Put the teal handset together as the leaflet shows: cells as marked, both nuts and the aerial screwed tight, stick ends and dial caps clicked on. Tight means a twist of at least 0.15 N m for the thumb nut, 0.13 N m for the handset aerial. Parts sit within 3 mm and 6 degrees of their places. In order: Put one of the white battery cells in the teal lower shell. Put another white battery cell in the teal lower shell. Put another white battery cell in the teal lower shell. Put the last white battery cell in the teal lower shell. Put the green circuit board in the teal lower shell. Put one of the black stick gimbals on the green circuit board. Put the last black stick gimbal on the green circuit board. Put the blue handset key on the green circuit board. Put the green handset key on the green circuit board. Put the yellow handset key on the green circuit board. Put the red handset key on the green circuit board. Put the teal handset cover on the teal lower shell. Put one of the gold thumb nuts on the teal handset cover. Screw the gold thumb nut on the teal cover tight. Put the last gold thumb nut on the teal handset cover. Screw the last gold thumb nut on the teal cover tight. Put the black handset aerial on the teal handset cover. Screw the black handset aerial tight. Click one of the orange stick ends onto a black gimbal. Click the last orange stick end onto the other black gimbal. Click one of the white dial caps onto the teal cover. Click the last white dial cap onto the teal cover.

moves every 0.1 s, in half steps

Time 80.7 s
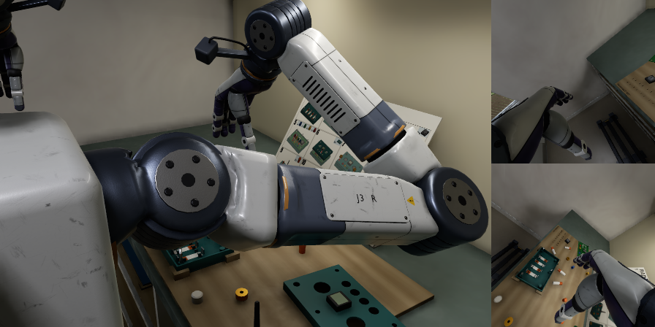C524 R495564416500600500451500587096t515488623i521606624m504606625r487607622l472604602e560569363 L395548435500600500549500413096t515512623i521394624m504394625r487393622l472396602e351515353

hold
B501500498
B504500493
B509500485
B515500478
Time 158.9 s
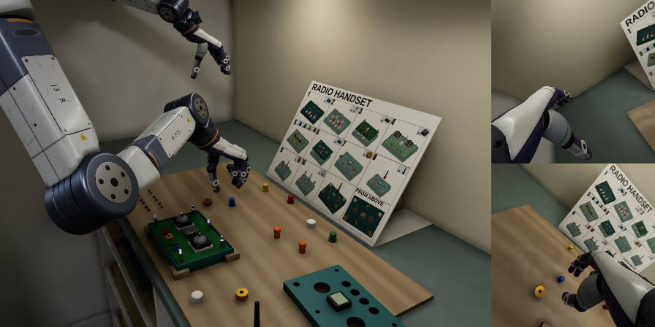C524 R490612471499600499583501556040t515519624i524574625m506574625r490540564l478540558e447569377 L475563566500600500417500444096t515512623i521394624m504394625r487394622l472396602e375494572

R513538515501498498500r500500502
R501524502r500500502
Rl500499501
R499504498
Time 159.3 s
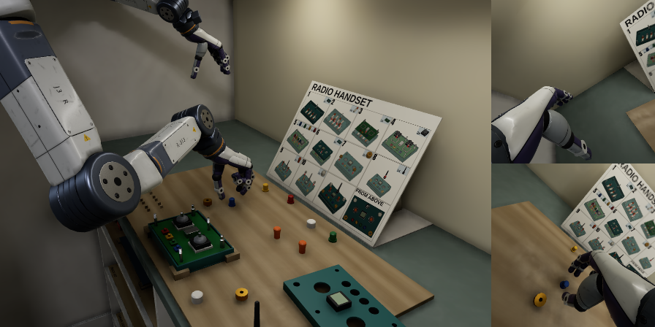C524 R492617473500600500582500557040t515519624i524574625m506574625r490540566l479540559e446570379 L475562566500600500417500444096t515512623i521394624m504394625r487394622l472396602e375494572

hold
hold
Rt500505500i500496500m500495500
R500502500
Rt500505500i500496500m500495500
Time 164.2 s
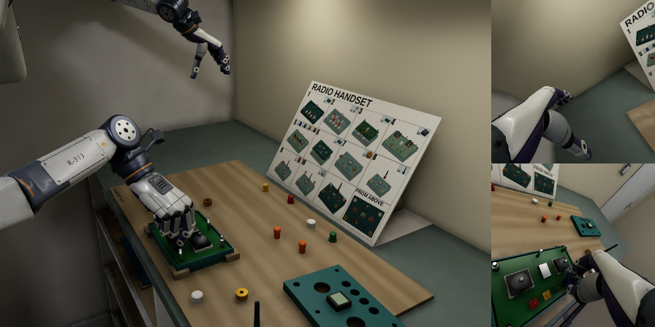C524 R466614418500600500590500457004t515537624i524559625m507551625r490543556l478542551e406567353 L474562566500600500417500444096t515512623i521394624m504394625r487394622l472396602e375494572

R500510500
R500510500t502507498m499501500
R500508500
R500506500
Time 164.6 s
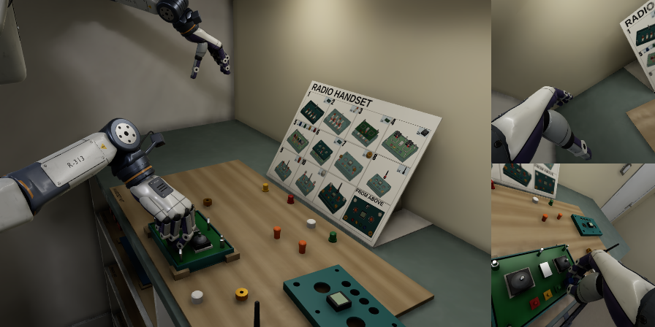C524 R466616418500600500590500457004t515537624i524559625m506552624r490543556l478542551e406567353 L474562566500600500417500444096t515512623i521394624m504394625r487394622l472396602e375494572

Rt503508498i498493498m500500501
R500500500t503510497i498492497
hold
hold
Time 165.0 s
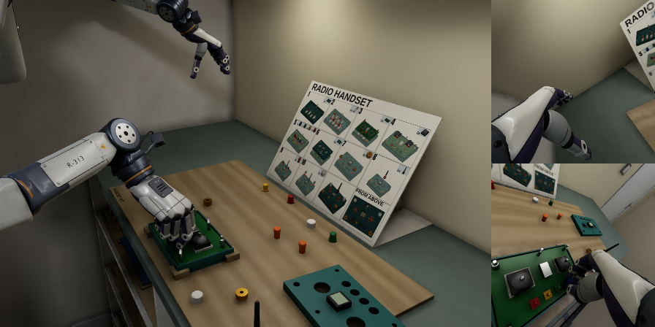C524 R466616418500600500590500457003t515537624i524559625m506551625r490543556l478542551e406567353 L474562566500600500417500444096t515512623i521394624m504394625r487394622l472396602e375494572

Rt502510497
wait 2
Rt501506498i499495498
Rt500501500i500499500
Rt500498500i500502500m500502500
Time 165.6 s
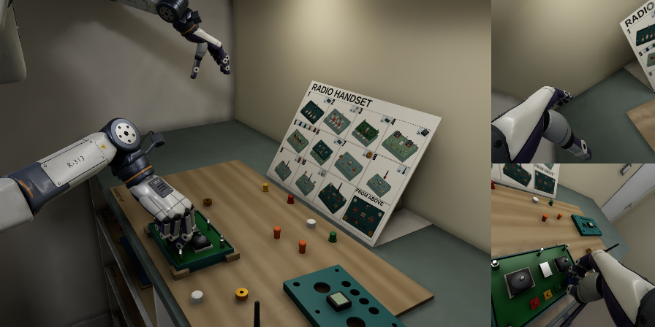C524 R466616418500600500590500457004t515536624i524559625m506551625r490543556l478542551e406567353 L474562566500600500417500444096t515512623i521394624m504394625r487394622l472396602e375494572

R500498500t500496500i500504500m500505500
R500486500t500491500i500509500m500515500r500499502l500499501
R504468501t500489500i500513500m500521500l500498503
R520450505500492500500t500492500i500507500m500514500r500498506l501497504
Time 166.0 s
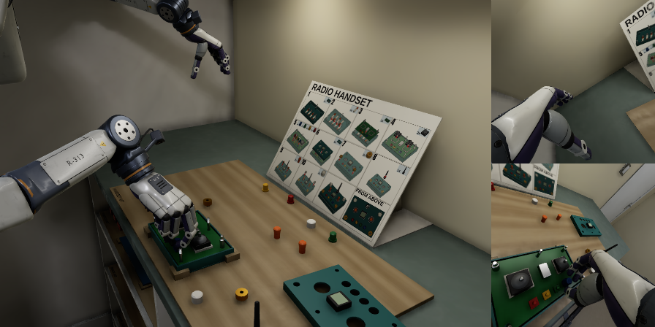C524 R466614418500600500590500457018t515530624i524566625m506561625r490542557l478541552e406567353 L474562566500600500417500444096t515512623i521394624m504394625r487394622l472396602e375494572

R544444508500484500500i500501500m500505500r500499504l501499505
R583460514500470500500e578488488
R619480523500458500500r500500502l500500503e602480486
R643496526500448500500r500500502e615470486
